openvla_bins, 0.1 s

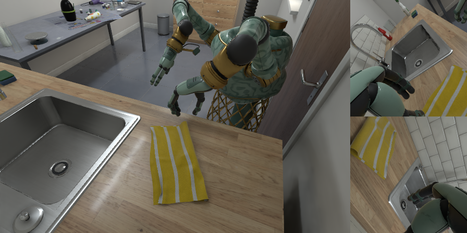R -56 -154 746, -36 59 73, -43 59 -69, 81, tips 13 -11 103, 17 85 105, 3 89 105. L 30 -15 498, -2 73 68, 100 7 -5, 30, tips 12 -18 104, 18 -61 105, 3 -61 105. Camera 1441, 2 -73 -68

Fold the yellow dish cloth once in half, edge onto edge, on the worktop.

done
